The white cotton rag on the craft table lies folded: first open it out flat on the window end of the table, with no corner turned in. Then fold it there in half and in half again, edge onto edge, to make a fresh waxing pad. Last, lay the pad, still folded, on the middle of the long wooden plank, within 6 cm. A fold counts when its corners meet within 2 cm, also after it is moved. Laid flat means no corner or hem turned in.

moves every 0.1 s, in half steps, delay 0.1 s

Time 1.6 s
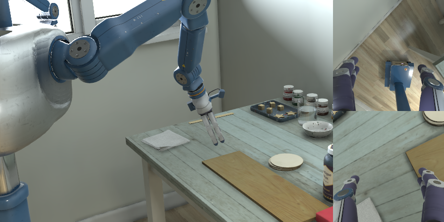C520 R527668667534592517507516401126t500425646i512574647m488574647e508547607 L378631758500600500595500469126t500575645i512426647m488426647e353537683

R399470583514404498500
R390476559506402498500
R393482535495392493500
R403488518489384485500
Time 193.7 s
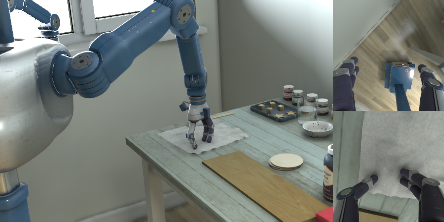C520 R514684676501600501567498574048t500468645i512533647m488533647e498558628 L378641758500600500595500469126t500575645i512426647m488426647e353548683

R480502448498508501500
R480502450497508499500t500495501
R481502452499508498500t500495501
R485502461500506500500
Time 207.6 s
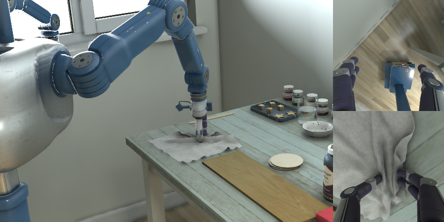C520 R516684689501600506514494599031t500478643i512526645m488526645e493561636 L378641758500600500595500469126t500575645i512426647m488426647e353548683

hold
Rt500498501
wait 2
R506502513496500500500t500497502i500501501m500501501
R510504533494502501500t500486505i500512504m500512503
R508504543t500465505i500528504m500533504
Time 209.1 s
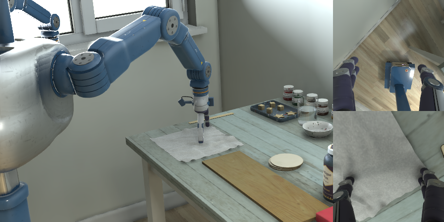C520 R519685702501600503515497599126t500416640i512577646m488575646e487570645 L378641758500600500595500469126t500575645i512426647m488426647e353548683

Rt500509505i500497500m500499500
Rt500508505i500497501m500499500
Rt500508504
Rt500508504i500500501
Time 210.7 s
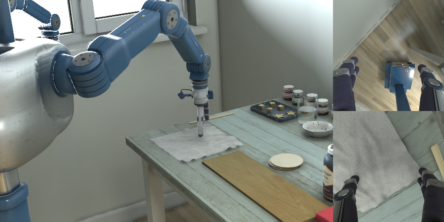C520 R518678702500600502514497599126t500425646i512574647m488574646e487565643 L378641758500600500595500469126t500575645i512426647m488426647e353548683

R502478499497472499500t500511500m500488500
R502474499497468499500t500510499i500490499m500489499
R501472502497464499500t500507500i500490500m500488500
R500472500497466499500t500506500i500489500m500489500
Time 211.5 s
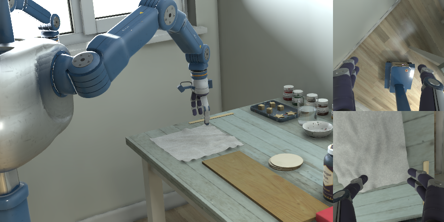C520 R519669704501600501473500596087t500446646i512550647m488550646e486562642 L378641758500600500595500469126t500575645i512426647m488426647e353548683

Rt500501500m500499500
Rt500499500i500500499m500499500
R497496493t500506500i500496500m500495500
R485498496500498500500t500511500i500490500m500489500
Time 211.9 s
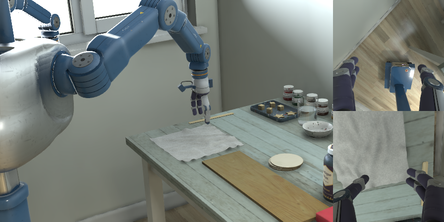C520 R519669705500600501471499596083t500448646i512548647m488547646e486562642 L378641758500600500595500469126t500575645i512426647m488426647e353548683

R471500498500494500500t500512499i500488500m500488500
R463502501500492500500t500509499i500488500m500488500
R460502502500490500500t500507500i500489500m500495500
R461506500500490500500t500511500i500495500m500495500
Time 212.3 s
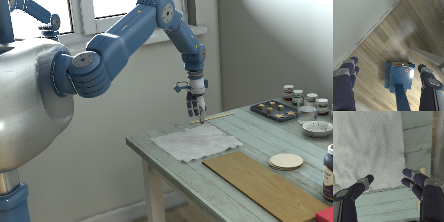C520 R514670705500600501467499595060t500459645i512537647m488535647e483560643 L378641758500600500595500469126t500575645i512426647m488426647e353548683

R461510502502492499500t500505500i500495500m500496500
R465516500500492500500t500505500m500496500
R468520501500492500500m500498500
R475526498500492500500t500508499i500494499m500495499
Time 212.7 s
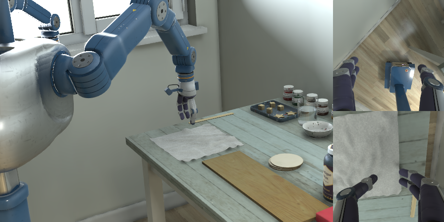C520 R505672707500600501461499592046t500467645i512530647m488530647e479559646 L378641758500600500595500469126t500575645i512426647m488426647e353548683

R480530498502492499500t500502500i500498500m500498500
R482534499502494499500i500501500m500500501
R486534497500496500500i500502500m500502500
R490528498m500501500
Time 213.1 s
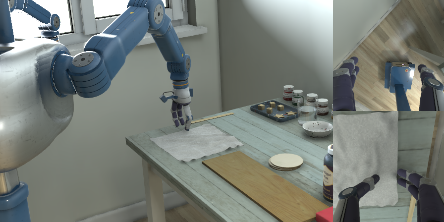C520 R501679708500600501456499590040t500471645i512527646m488528647e476563649 L378641758500600500595500469126t500575645i512426647m488426647e353548683

R496522495
R498510494
R499504494
hold
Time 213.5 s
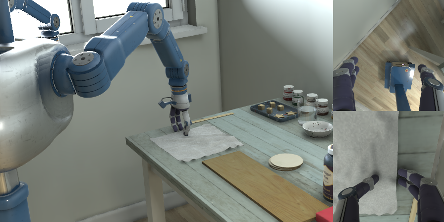C520 R499684708500600501455499589041t500470645i512529646m488529647e475566651 L378641758500600500595500469126t500575645i512426647m488426647e353548683

hold
R501502493t500504500i500496500m500495500
R504502489
R505502487503500501500i500496500m500495500
R503502488t500504500i500496500m500495500
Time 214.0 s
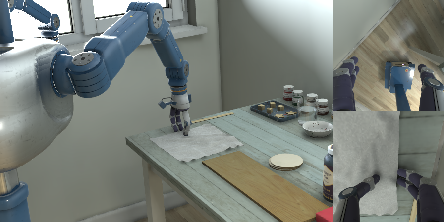C520 R499684708500600501455500589038t500472645i512527646m488527647e476566651 L378641758500600500595500469126t500575645i512426647m488426647e353548683

R503502488t500503501i500496500m500495500
R506502489t500503501i500496500m500495500
R505502487t500503501i500496500m500495500
R503502488t500503501i500496500m500495500
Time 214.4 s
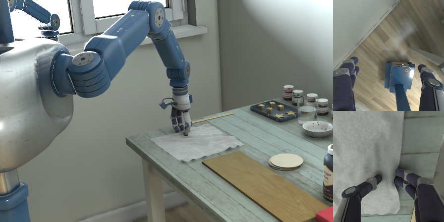C520 R500684706500600502455499589026t500478645i512522646m488520647e477565650 L378641758500600500595500469126t500575645i512426647m488426647e353548683

R505502487t500503501i500496500m500495500
R505502487503500501500t500503501i500496500m500495500
R503502488t500503501i500496500m500495500
R504502489t500503501i500496500m500495500
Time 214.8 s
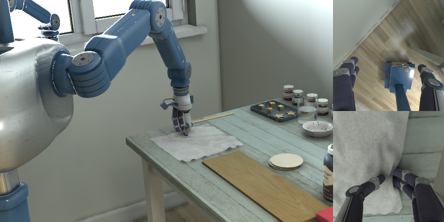C520 R501684705500600502454498589016t500484645i512518646m488516647e478564649 L378641758500600500595500469126t500575645i512426647m488426647e353548683

R504504489t500503501i500496500m500495500
R504504489t500503501i500496500m500495500
R503504492503500501500t500503501i500496500m500495500
Rt500503501i500496500m500495500
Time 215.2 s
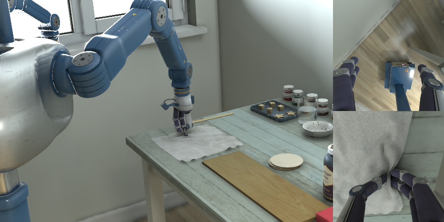C520 R502684703500600503454497589004t500490645i512513646m488509647e479564648 L378641758500600500595500469126t500575645i512426647m488426647e353548683

R500504496t500503501i500496501m500494500
Rt500504500i500496500m500494499
Rt500499500i500495500m500493499
R501502493i500494500m500494499
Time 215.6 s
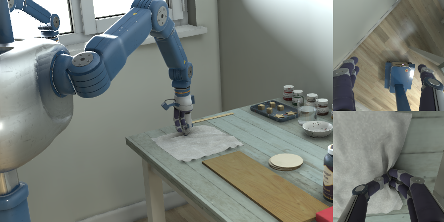C520 R502684703499600504454496589000t500493646i512509647m488506648e479563648 L378641758500600500595500469126t500575645i512426647m488426647e353548683

R501494493497502499500i500494500m500497499
R502480490i500493499
R504466489497500499500t500509497i500494497m500491496
R503458488497500497500t500517492i500489493m500485493
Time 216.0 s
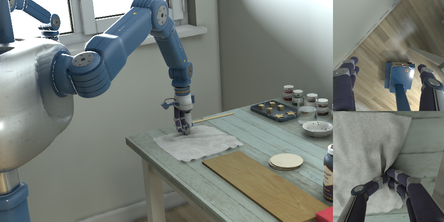C520 R502682703499600503455497589000t500490646i512504648m488504648e479562647 L378641758500600500595500469126t500575645i512426647m488426647e353548683

R503460488t500523488i500484490m500481490
R502468490497500499500
R503482492
hold
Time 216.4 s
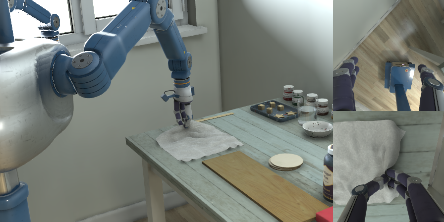C520 R502675702500600502454499589000t500492646i512504647m488503647e479556644 L378641758500600500595500469126t500575645i512426647m488426647e353548683

hold
hold
hold
R508490479
R518482462
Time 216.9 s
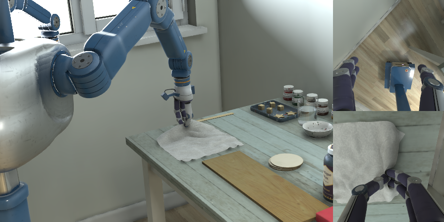C520 R503674701500600501454499589000t500492646i512504647m488503647e479556644 L378641758500600500595500469126t500575645i512426647m488426647e353548683

R526468445
R532460434
R535464426
R538480418497502499500
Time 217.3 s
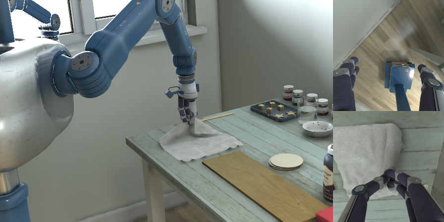C520 R506670694500600501454499589000t500492646i512504647m488503647e486550635 L378641758500600500595500469126t500575645i512426647m488426647e353548683

R538504418
R536524423
R529534437
R522538451
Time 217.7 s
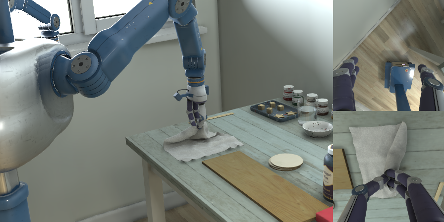C520 R514668679499600501454498589000t500492646i512504647m488503647e498549620 L378641758500600500595500469126t500575645i512426647m488426647e353548683

R513538464
R509538470
R509534474
R507532475
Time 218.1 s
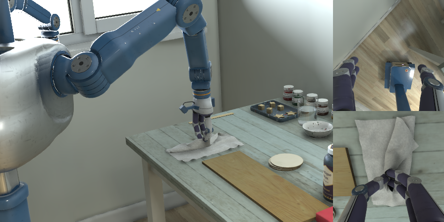C520 R518678671500600501455499589000t500492646i512504647m488503647e503555617 L378641758500600500595500469126t500575645i512426647m488426647e353548683

R503518481
hold
hold
hold
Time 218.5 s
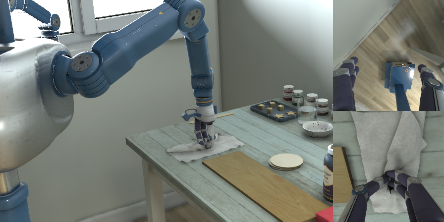C520 R519682669500600501455499589000t500492646i512504647m488503647e504558618 L378641758500600500595500469126t500575645i512426647m488426647e353548683

R500496489
hold
Rt500519490i500486493m500484492
R500494489t500508495i500496497m500496496
R500482489t500495499i500508499m500509499
R499464487t500490500i500512500m500514499
